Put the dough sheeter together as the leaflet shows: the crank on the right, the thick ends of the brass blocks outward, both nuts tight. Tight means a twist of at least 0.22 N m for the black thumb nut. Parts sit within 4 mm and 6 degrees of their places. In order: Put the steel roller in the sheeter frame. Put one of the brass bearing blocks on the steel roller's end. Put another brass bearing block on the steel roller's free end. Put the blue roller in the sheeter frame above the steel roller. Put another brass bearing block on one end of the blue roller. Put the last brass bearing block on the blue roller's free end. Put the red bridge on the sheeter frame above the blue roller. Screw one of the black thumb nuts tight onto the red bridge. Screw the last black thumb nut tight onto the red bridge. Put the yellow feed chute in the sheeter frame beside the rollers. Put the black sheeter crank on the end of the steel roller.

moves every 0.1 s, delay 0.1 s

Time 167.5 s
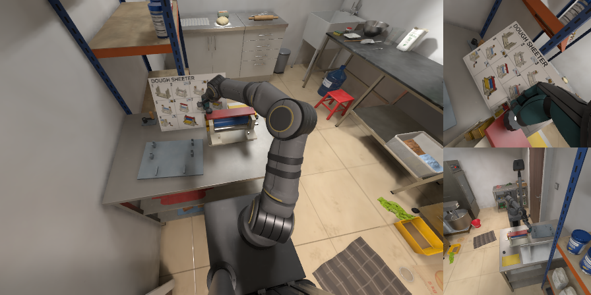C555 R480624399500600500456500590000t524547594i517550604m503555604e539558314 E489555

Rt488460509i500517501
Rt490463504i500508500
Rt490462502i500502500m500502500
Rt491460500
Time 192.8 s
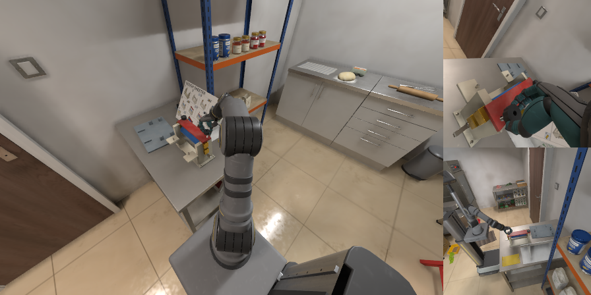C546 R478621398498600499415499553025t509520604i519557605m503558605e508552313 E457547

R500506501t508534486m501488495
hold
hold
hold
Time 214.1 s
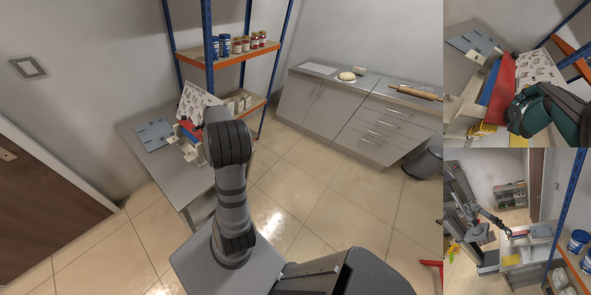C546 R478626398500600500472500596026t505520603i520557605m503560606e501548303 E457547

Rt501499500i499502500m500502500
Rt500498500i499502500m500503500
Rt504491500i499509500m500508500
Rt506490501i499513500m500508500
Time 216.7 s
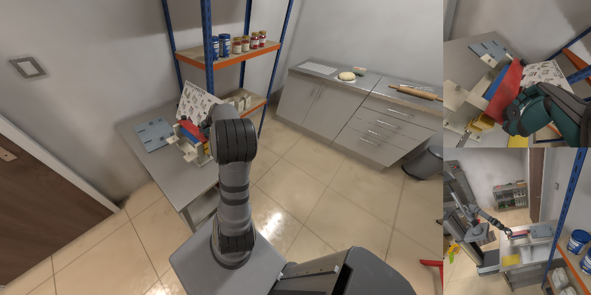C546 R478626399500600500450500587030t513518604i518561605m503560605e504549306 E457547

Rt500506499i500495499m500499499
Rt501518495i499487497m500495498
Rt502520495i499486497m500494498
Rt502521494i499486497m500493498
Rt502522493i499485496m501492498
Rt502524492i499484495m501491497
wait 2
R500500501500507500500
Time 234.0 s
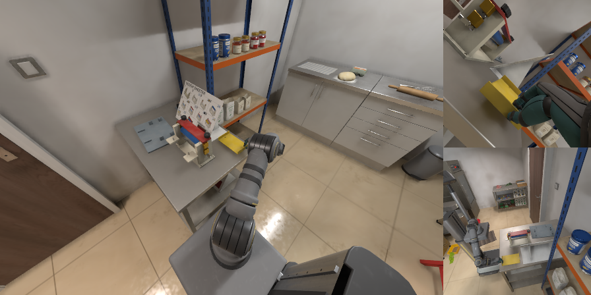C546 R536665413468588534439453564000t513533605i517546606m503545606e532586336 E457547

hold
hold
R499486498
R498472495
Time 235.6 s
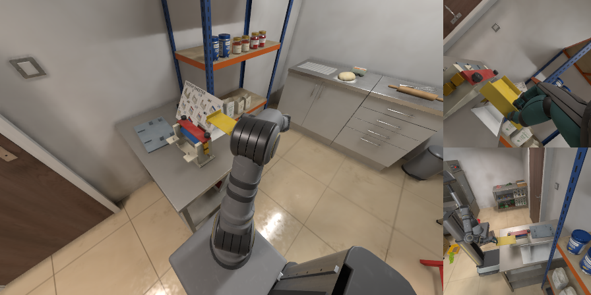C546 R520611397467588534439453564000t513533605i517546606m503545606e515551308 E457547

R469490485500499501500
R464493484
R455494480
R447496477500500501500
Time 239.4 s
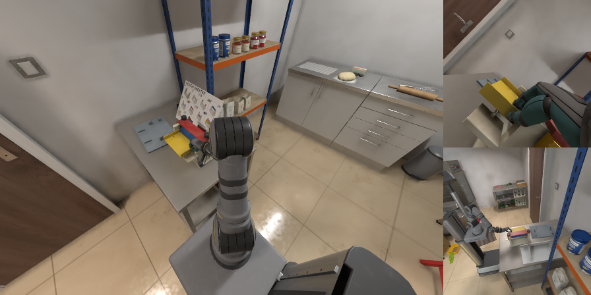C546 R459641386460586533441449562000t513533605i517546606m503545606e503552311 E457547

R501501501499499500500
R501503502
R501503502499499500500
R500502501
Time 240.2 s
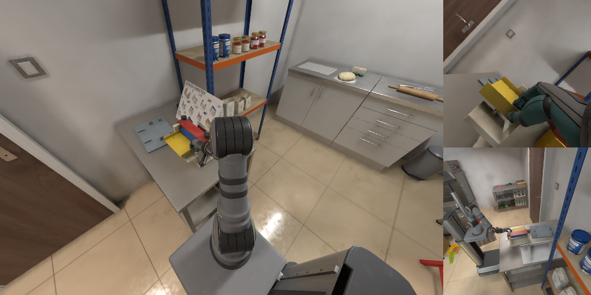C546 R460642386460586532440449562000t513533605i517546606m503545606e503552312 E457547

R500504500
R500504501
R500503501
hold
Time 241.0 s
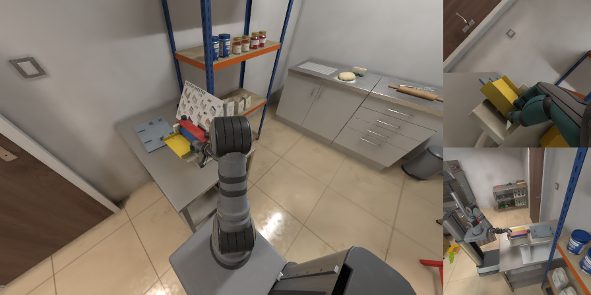C546 R460644386460586532440449562000t513533605i517546606m503545606e503553314 E457547

R500508500502500498500
R500508500502500498500t500509497i500492497
hold
hold
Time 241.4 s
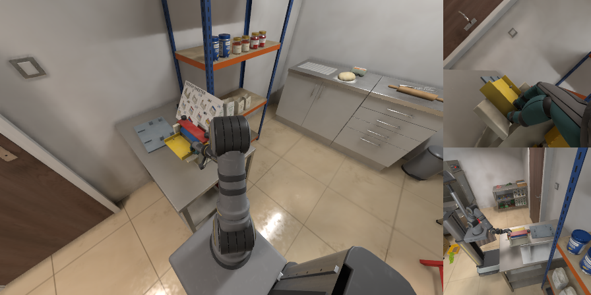C546 R460647386462586533439449561000t513533605i518546606m503545606e502554315 E457547

hold
R500502501t500506498i499495498m500497498
Rt500502499i500498499m500499499
Rt500499500i500501500m500501500
Rt500498500i500501500m500501500
Rt500498500i500501500m500502500
Rt500497500i500502500m500502500
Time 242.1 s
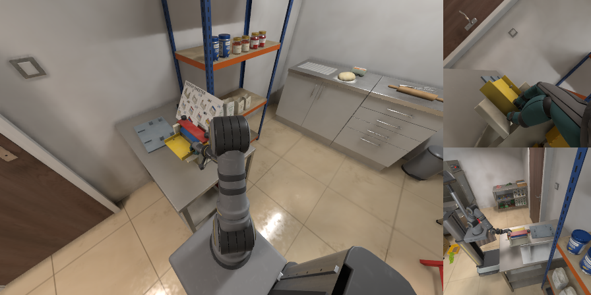C546 R459647386462586533439449561003t513532605i518548606m503547606e502554316 E457547

Rt500494500i500505500m500506500
Rt499491500i500506499m500507499
Rt499490500m500505499
Ri500502500
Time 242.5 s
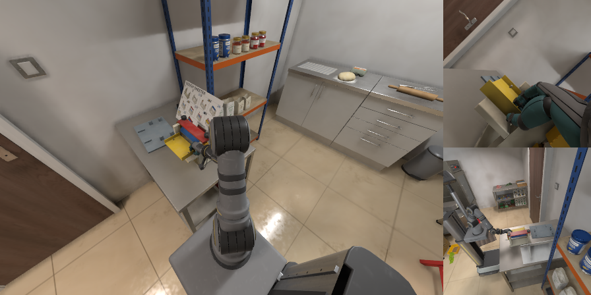C546 R459647386462586533439449561010t513530604i518552605m503552606e502554316 E457547

Rt499491501
Rm501499500
R500499499t499492502
R501492496t499492502
R501481493500500499500t499492502
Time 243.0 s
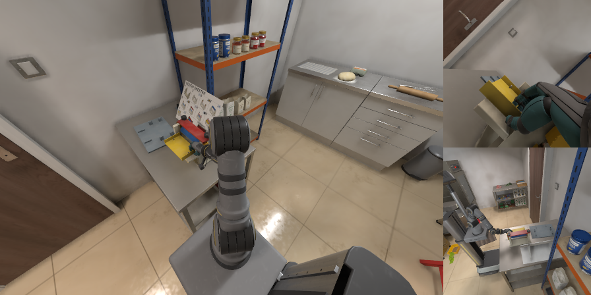C546 R459647386462586533439449561015t513526603i518554605m504554605e502554316 E457547

R497467491500499497500
R491459490500497495500t500503500
R483467492500495493500t501506499
R476483495501493491500
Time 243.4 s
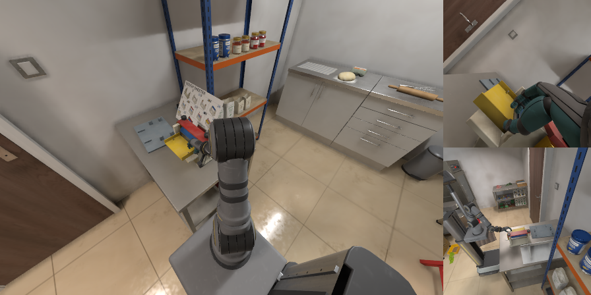C546 R459638383464587533437451560022t512519605i518554605m504553605e503549306 E457547

R467497498501491488500
R461504498502490486500
R454506496503489484500
R450505495505488483500
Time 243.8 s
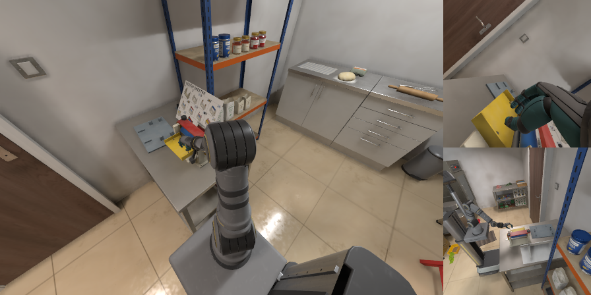C546 R449634382472591531426459553017t513524604i518554605m504553605e501548302 E457547

R447503493507488482500
R445500491509488482500
R443497487510489483500
R442494485512489483500
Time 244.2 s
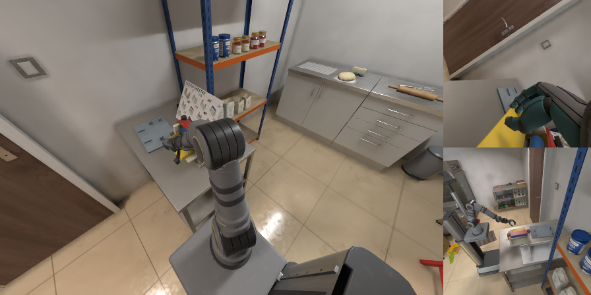C546 R431636380488593535412474539017t513524604i518554605m504553605e496550305 E457547

R441492481513490484500
R440488478515490486500
R440484474516491488500
R442480471517491490500
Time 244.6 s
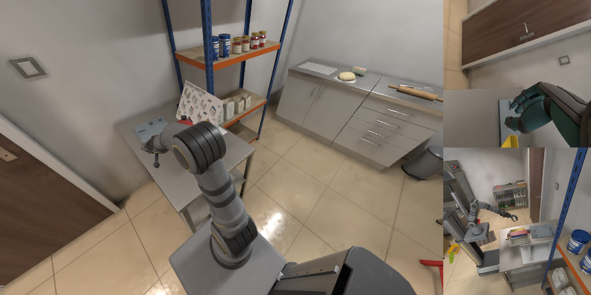C546 R411634374500588548404487524017t513524604i518554605m504553605e485552302 E457547

R444477467517492492500
R447475464517493494500e472509464
R449474461517494495500
R453474460517495496500
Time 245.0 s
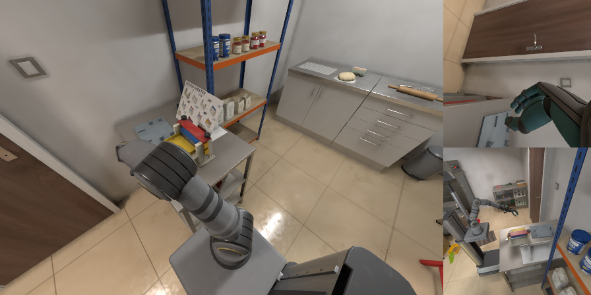C546 R392626363504576565401494513017t513524604i518554605m504553605e472554290 E457547

R458476462515495497500
R465479467513496499500
R478486479
R490493490504499500500
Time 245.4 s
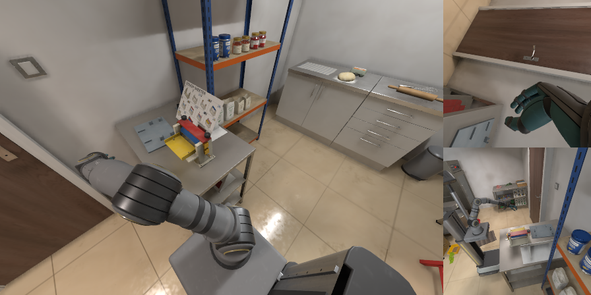C546 R377617351503563578400497506017t513524604i518554605m504553605e467557281 E457547

hold
hold
hold
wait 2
R501500502
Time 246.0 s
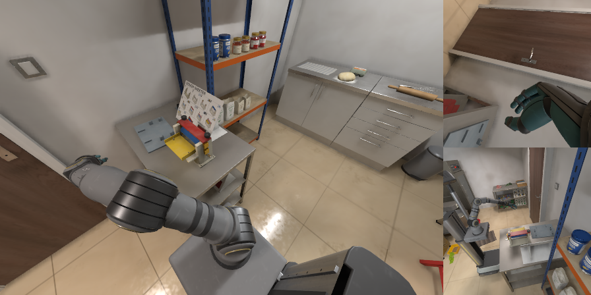C546 R374616348502560580400497505017t513524604i518554605m504553605e466558280 E457547

hold
hold
R501500501 B500502498
B501507492
B501514482
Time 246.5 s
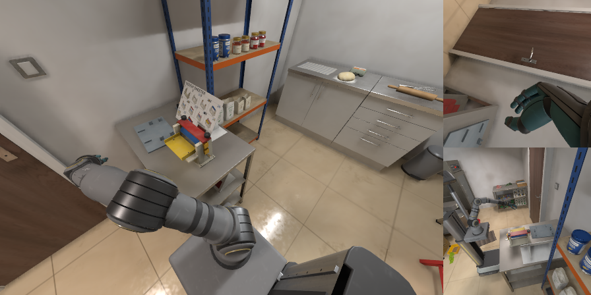C546 R374616348502560580400496505017t513524604i518554605m504553605e466558280 E457547

B502522472
B503531462
B505539453
B506545444
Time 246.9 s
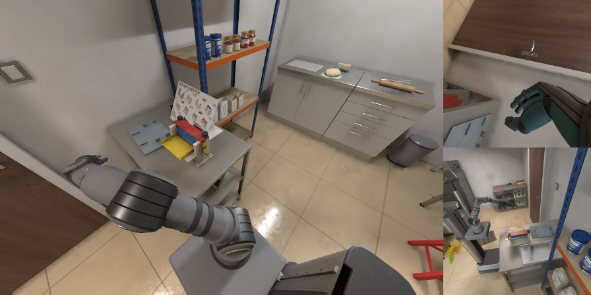C546 R374616348502560580400496505017t513524604i518554605m504553605e467558280 E457547

B508551437
B509556430
B509561424
B510565419
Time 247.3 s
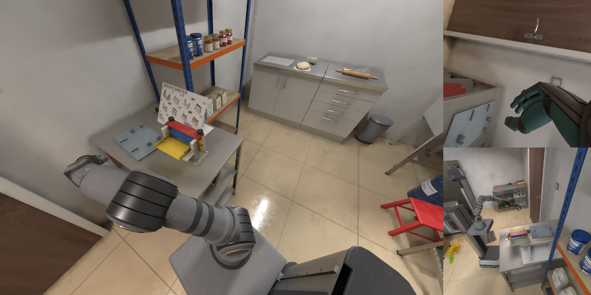C546 R374616348502560580400496505017t513524604i518554605m504553605e468558280 E457547

B511568415
B512570413
B512571412
B512571411
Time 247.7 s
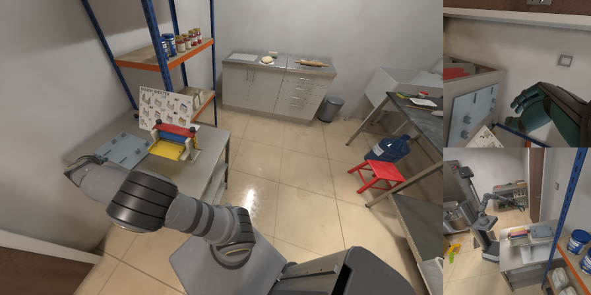C546 R374616348502560580400497505017t513524604i518554605m504553605e468558281 E457547

B511570412
B511568415
B510565419
B510561423
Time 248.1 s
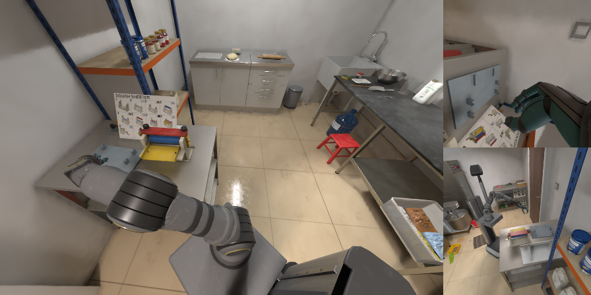C546 R374616348502560580400497505017t513524604i518554605m504553605e468558281 E457547

B509557429
B508552436
B506546443
B505539451
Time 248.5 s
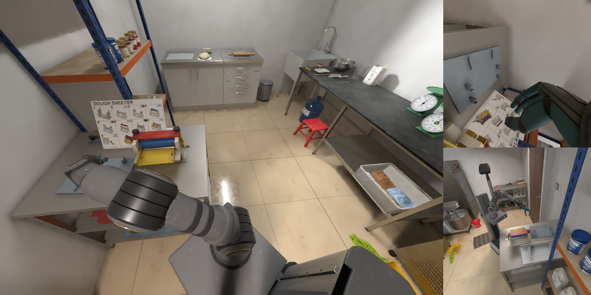C546 R374616348502560580400497505017t513524604i518554605m504553605e468558280 E457547

B504531460
B503524470
B501516480
B500508490
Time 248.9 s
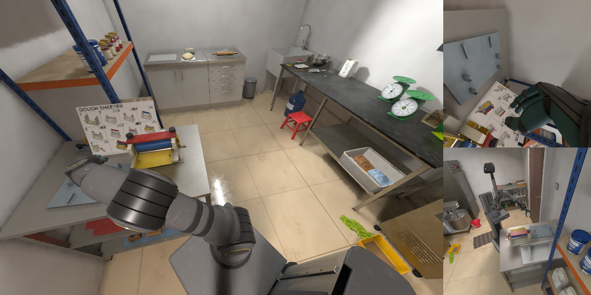C546 R375616348502560580400497505017t513524604i518554605m504553605e467558280 E457547

B501505496
B503508496
B505516493
B507524488
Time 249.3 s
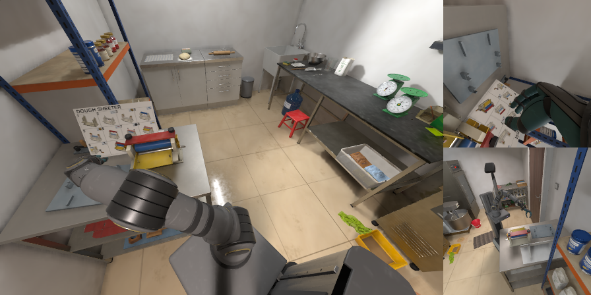C546 R374616348502560580400496505017t513524604i518554605m504553605e466558280 E457547

B510531484
B512538480
B514545477
B516551473
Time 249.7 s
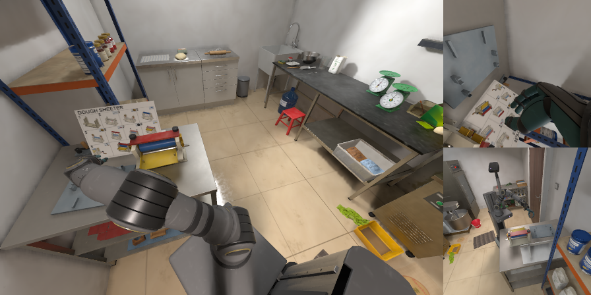C546 R374616348502560580400496505017t513524604i518554605m504553605e467558280 E457547

B519556470
B521561468
B522566466
B522569464
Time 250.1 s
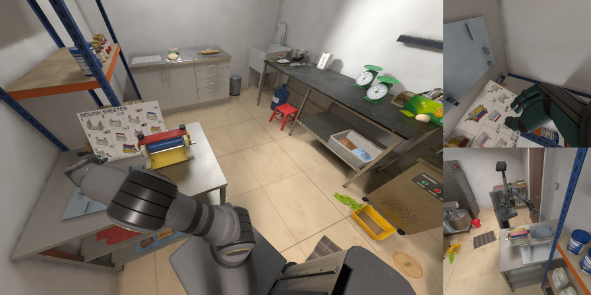C546 R374616348502560580400496505017t513524604i518554605m504553605e469558280 E457547

B523572463
B525573462
B525574461
B525574461
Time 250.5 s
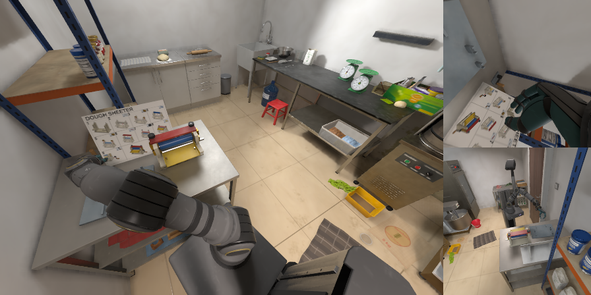C546 R374616348502560580400497505017t513524604i518554605m504553605e469558281 E457547

B525574461
B525572462
B523570463
B522567465
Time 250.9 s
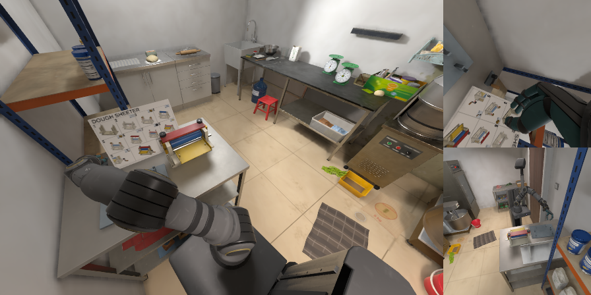C546 R374616348502560580400497505017t513524604i518554605m504553605e469558281 E457547

B521563467
B519559470
B517554472
B515548475
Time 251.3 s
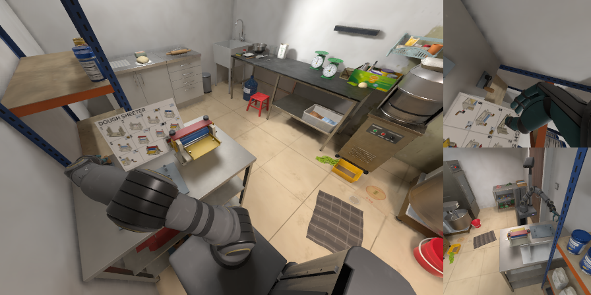C546 R374616348502560580400497505017t513524604i518554605m504553605e469558281 E457547

B514541478
B511534482
B509527486
B506520490
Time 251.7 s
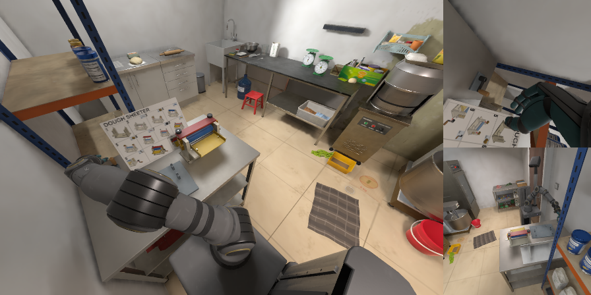C546 R375616348502560580400497505017t513524604i518554605m504553605e468558280 E457547

B504512494
hold
hold
hold
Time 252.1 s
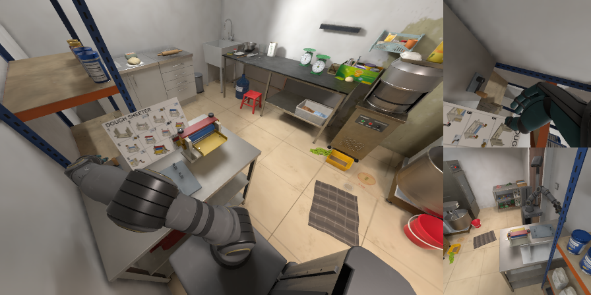C546 R375616348502560580400497505017t513524604i518554605m504553605e466558280 E457547

hold
hold
R501502501
R501508501e500509500
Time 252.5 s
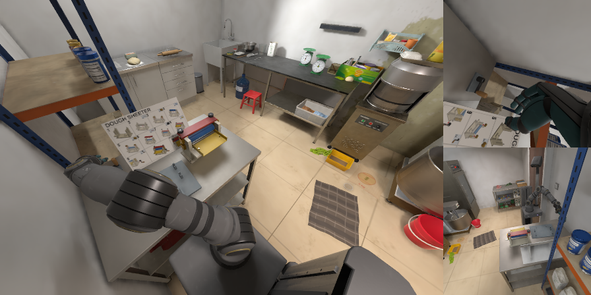C546 R374616348502560580400497505017t513524604i518554605m504553605e466558280 E457547

R501517501e500518500
R500526501e500526500
R501531501e498528498
R501530501e498527498
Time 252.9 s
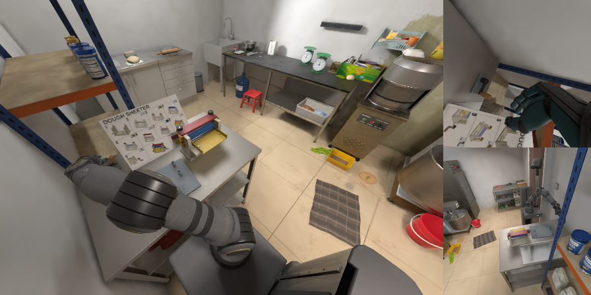C546 R374616348502560580400497505017t513524604i518554605m504553605e466557279 E457547

R501527501e499526499
R501524501e500525500
R501525501e500525500
R500524501e500525500
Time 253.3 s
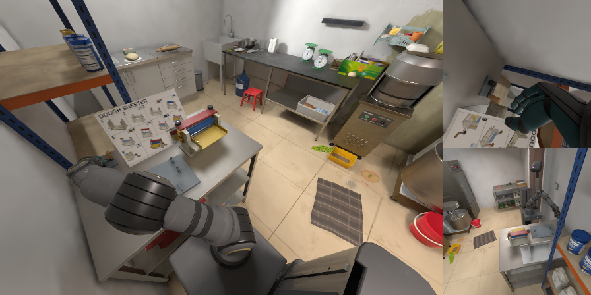C546 R374617348502560580400497505017t513524604i518554605m504553605e465558279 E457547

R500524501e500525501
R500522501e501524501
R501517501e503521502
Re503513502
